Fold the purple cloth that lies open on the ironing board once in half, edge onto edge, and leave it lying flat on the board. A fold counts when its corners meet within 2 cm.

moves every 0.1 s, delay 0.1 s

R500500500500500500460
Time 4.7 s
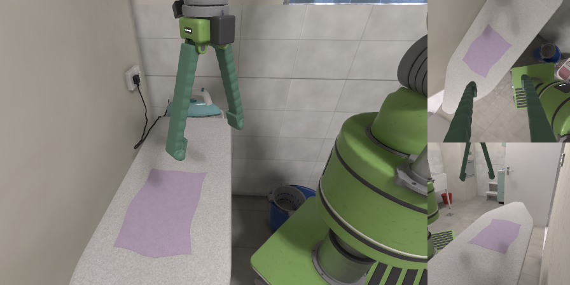C536 R496571344500600500575500566140e580441355

R493505496500497500460
R483514491500492500460
R475523486500489500500
R470528483500486501500
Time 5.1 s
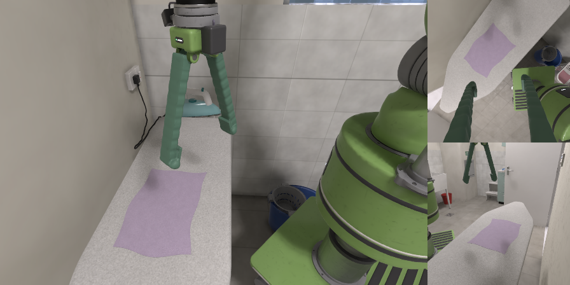C536 R491575342501600500570499572140e575443354

R470532482500485501460
R471534483499484501460
R471536484499484501460
R473537485499485502460
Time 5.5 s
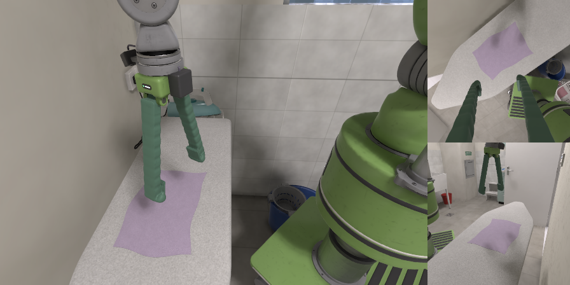C536 R478590334502600500551499586109e559453349

R475539485499484502460
R476540487499484502465
R478541488500485501500
R480541488500485501500
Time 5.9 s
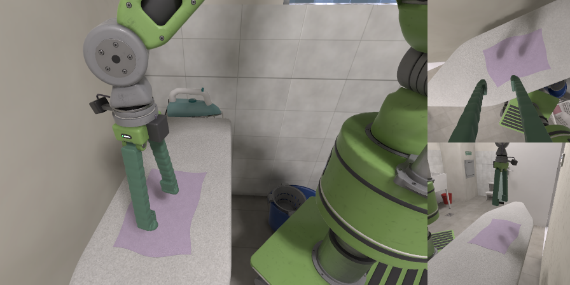C536 R466610328502600501526499596068e541470343

R483537490499486502500
R488528494499489502500
R493516497499494502500
R498506498
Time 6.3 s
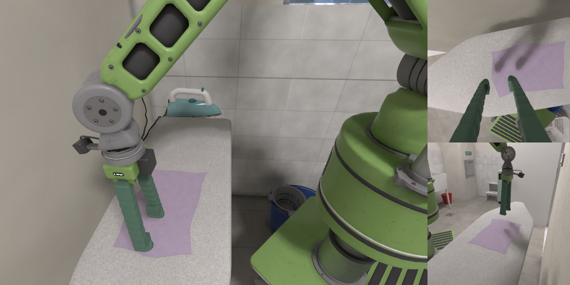C536 R461622325501600500511500599060e534479341

hold
R500500500
hold
R499509500
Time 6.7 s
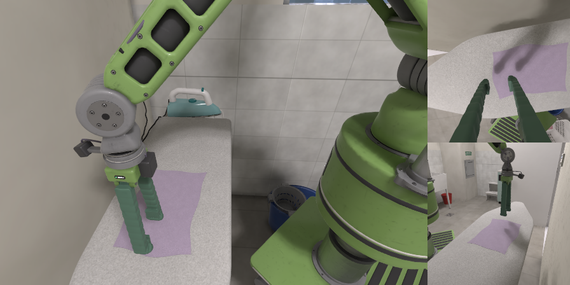C536 R460623324500600500510500599060e534480341

R498521500
R497528500
R498526500500501500500
R500520501
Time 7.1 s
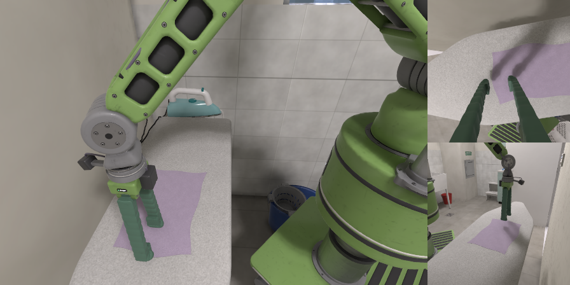C536 R459632324500600500511500599060e531485340

R500515501
R500512500
R500509499
R500505500
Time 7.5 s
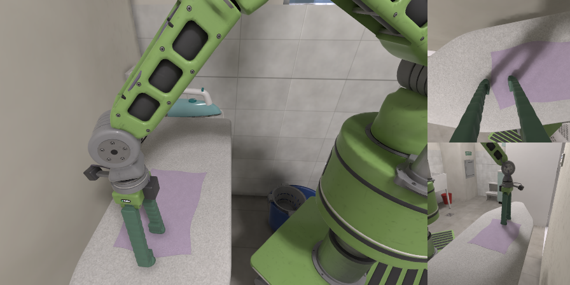C536 R459638324500600500511500599060e528489340

R500504500
hold
hold
R500504500499500500495
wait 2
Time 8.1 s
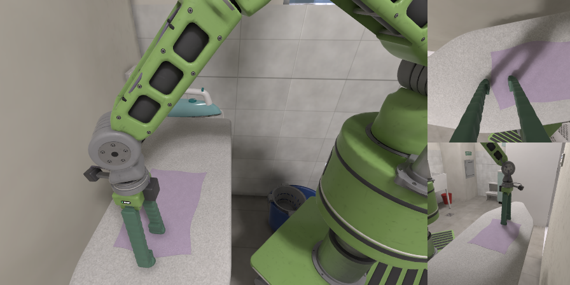C536 R459638324500600501512499599060e528490339

hold
hold
hold
R500504498499499500489
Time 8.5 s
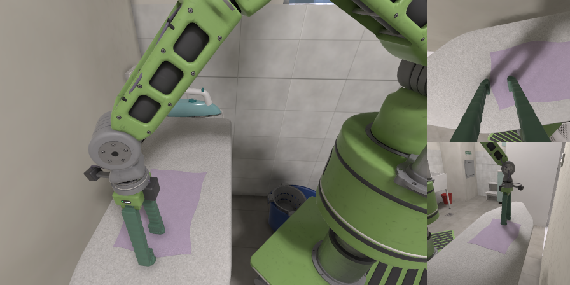C536 R459638325500600501512499599056e528490339

hold
R501503498
hold
R501503499499500500490
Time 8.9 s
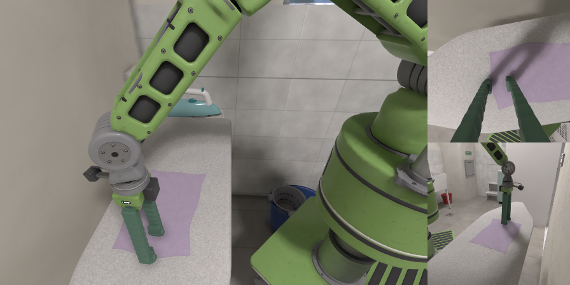C536 R459638325500600501511499599045e528490339

hold
R500503498
R500503498498500500497
hold
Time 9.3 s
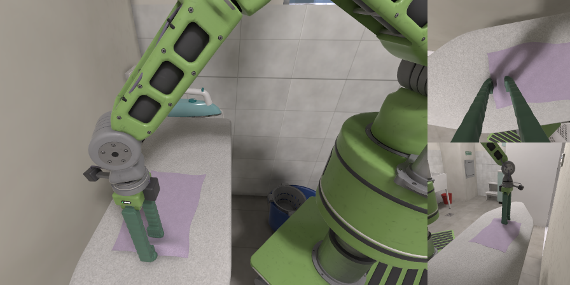C536 R459638324500600501511499599035e528490339

hold
R500504499499500500490
R500503499499500500490
hold
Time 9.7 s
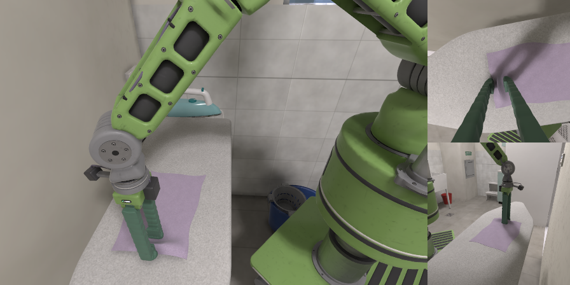C536 R459638325500600500511500599024e528489340

hold
R501503499500500500490
hold
hold
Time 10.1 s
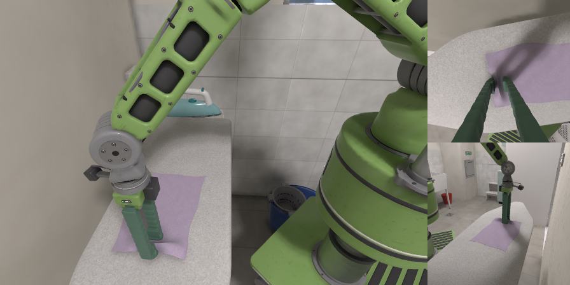C536 R459638325500600501511499599024e528489339

hold
hold
hold
R500503499499500500493
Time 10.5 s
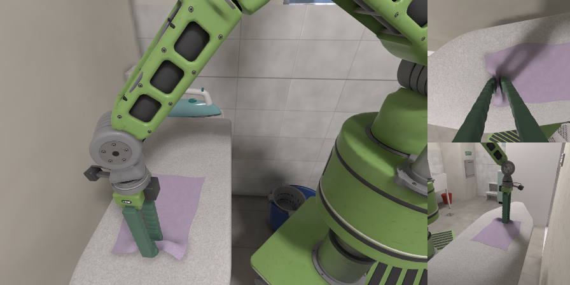C536 R459638325500600501511499599014e528489339

R500503499499500500493
R501503499499500500495
hold
hold
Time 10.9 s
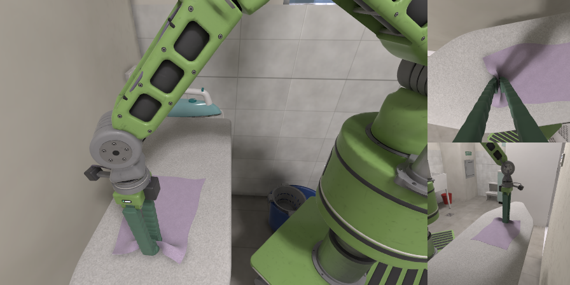C536 R459638324499600500511500599003e528489340

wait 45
R501502499
R501497500
R501491501
R500484503
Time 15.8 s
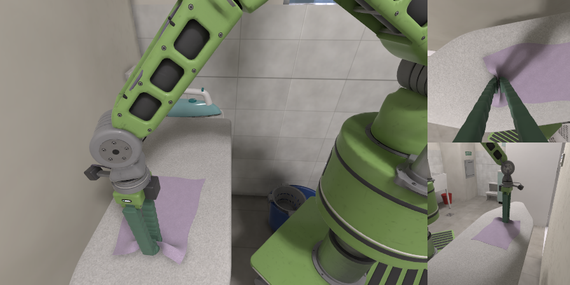C536 R460637324500600500511500599002e528489340

R500480506
R501479511500500499500
R502480515
R502482518
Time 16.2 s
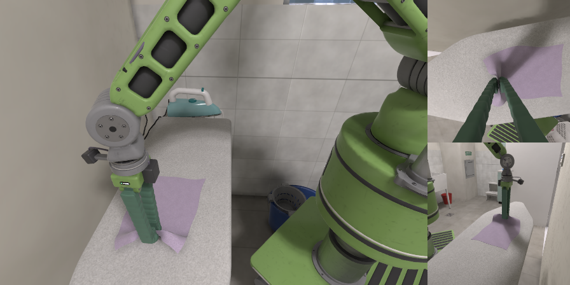C536 R460629328500600500511500599002e531483342

R502484521
R502488522
R502492520
R502497512
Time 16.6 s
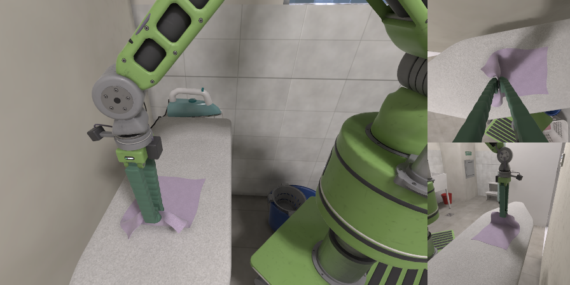C536 R461622338500600499511501599002e534477349

hold
hold
hold
hold
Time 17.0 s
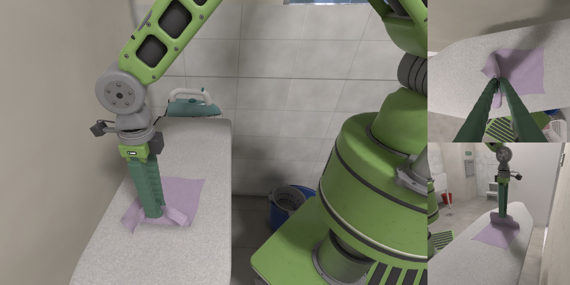C536 R461622339500600500511500599002e534477349

hold
hold
hold
hold
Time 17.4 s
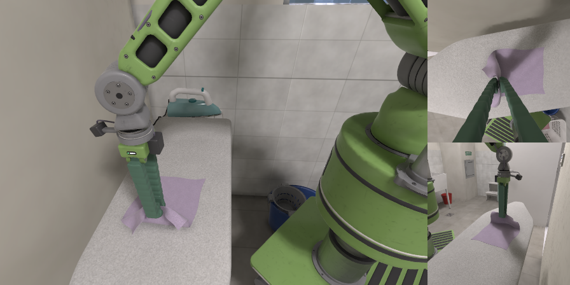C536 R461622339500600500511500599002e534477349

hold
hold
hold
hold
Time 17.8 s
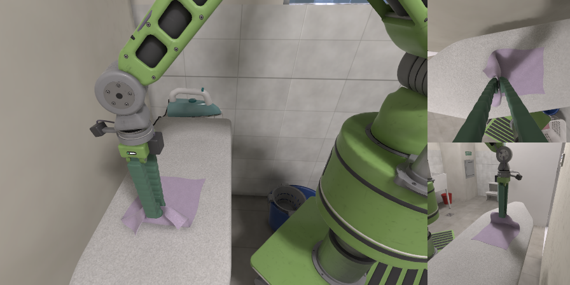C536 R461622339500600500511500599002e534477349

R501498515
R503497530
R504499538
R505502540
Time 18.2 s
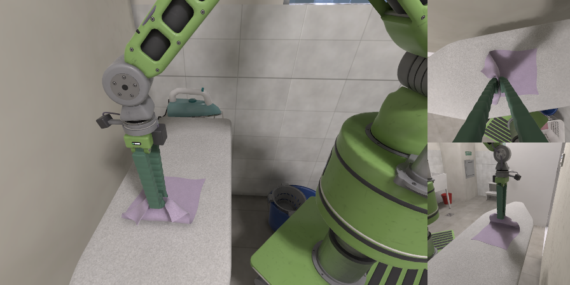C536 R462621350500600499511501599002e535475355

R504506539
R505510538501501500500
R504514534
R503518529
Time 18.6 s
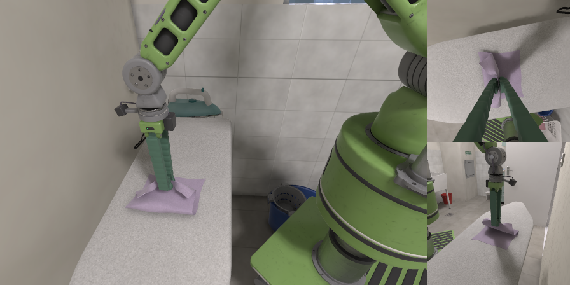C536 R464624365500600499512501599002e535475362

R503521523
R502520518
R501517511
R500513507
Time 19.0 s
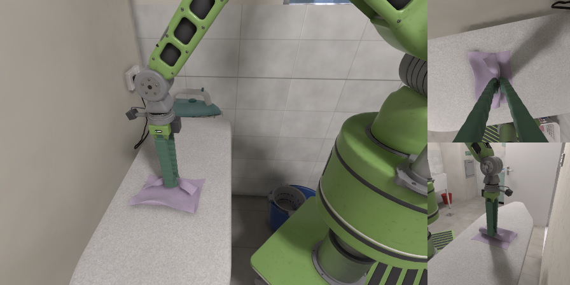C536 R465633374500600500512500599003e532480368

R500508503
hold
hold
hold
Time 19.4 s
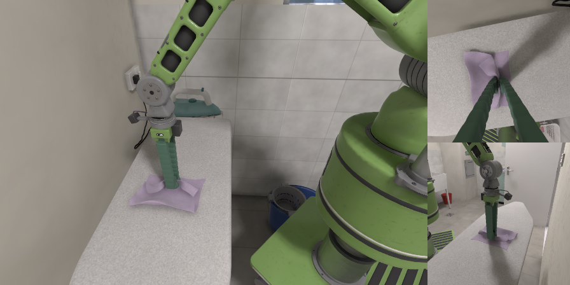C536 R465636376500600500512500599002e530482369

R500500500
hold
hold
hold
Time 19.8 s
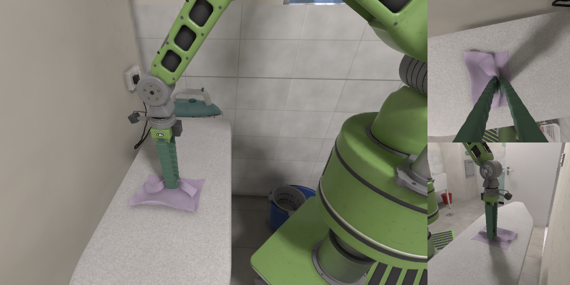C536 R465636376500600500512500599002e530482369

hold
hold
hold
hold
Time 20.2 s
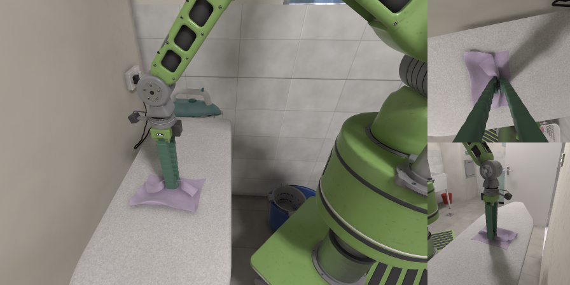C536 R465636376500600500512500599002e530482369

hold
hold
hold
hold
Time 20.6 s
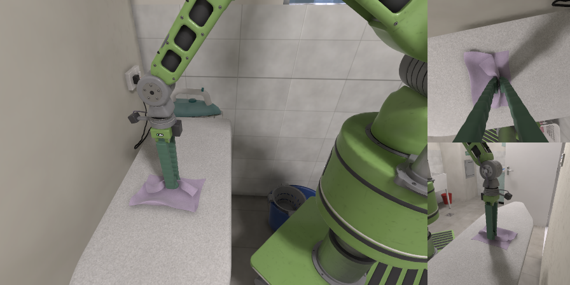C536 R465636376500600500512500599002e530482369

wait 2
R500500500500500500540
R500500500500500500540
R500500500500500500540
R500500500500500500540
R500500500500500500540
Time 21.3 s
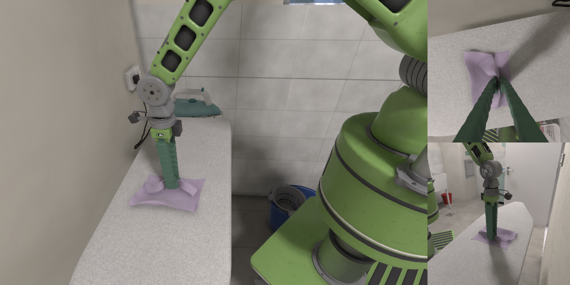C536 R465636376500600500512500599008e530482369

R500500500500500500540
R500500500500500500534
hold
hold
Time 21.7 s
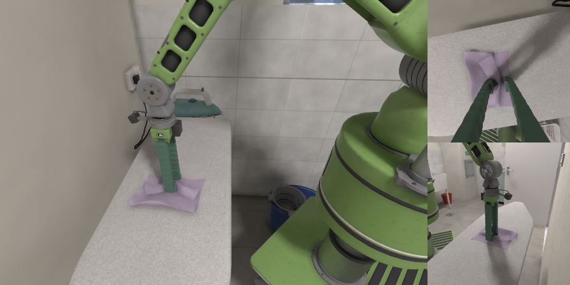C536 R465636376500600500512500599038e530482369

hold
R500501502
R501502506
R502502512
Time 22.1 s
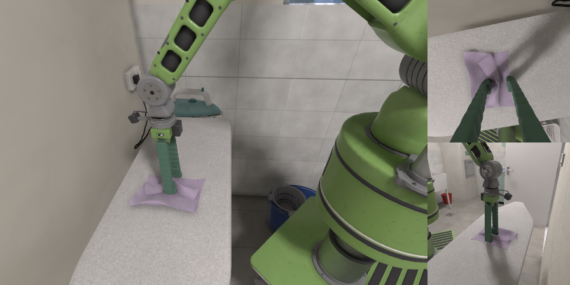C536 R465636376500600500512500599050e530482369

R502501517
R502501521
R502500523
R503500524
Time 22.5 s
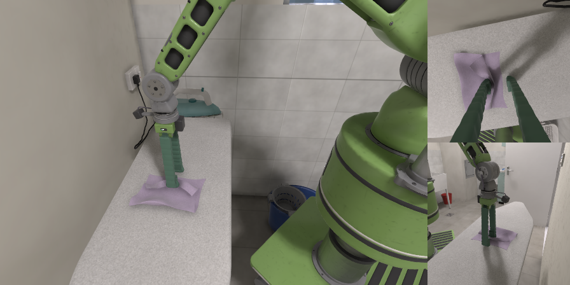C536 R467637386500600500512500599050e531483375

R503500524
R502500524
R502500523
R503499521
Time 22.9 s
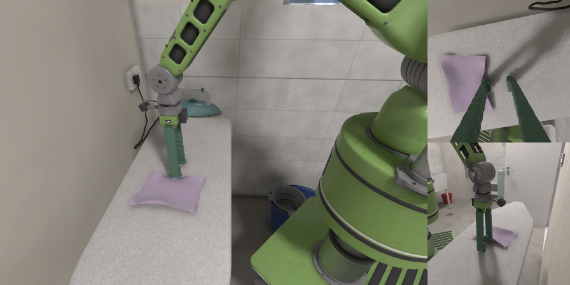C536 R467637395500600500512500599050e532483379

R503495518
R502488516500500500530
R501478513
R500471509501500500540
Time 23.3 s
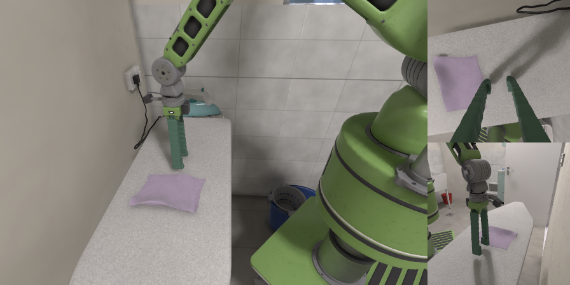C536 R468631404500600499512501599050e535480385

R501469504501500500540
R500469501500500499540
R500469501500500499540
R500472500500500499540
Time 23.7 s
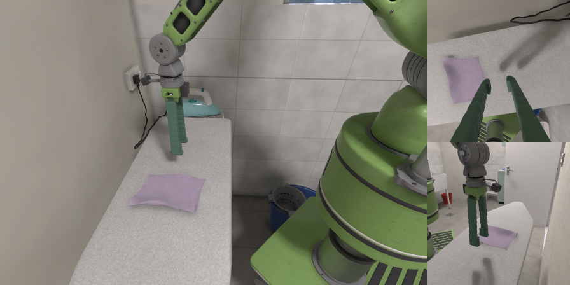C536 R469619405500600500512500599052e539475384

R500478499500500500540
R500486500500500500540
R500494500500500499540
R500499500500500499540
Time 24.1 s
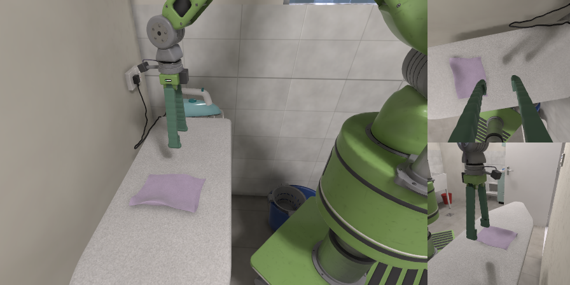C536 R469610405500600500512500599085e543469383

R500500500500500500540
R500500501500500500540
R500500500500500500532
hold
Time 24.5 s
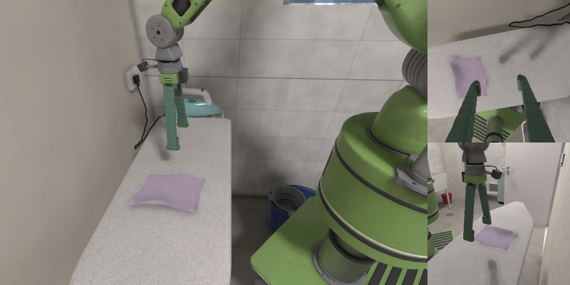C536 R469610405500600500511500599121e543470382

hold
hold
hold
hold
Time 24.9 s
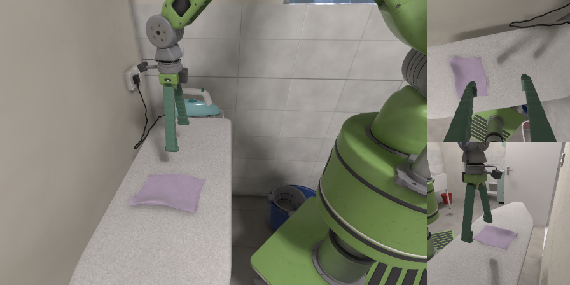C536 R469610405500600500511500599140e543470382

hold
hold
hold
hold
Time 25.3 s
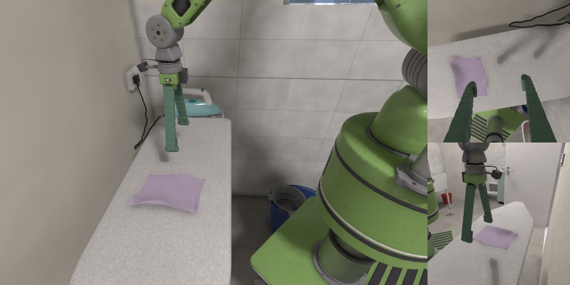C536 R469610405500600500511500599140e543470382

hold
hold
hold
hold
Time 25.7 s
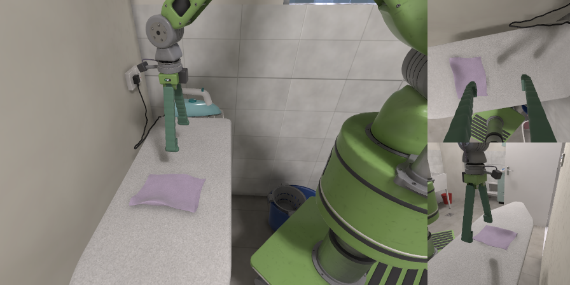C536 R469610405500600500511500599140e543470382

done
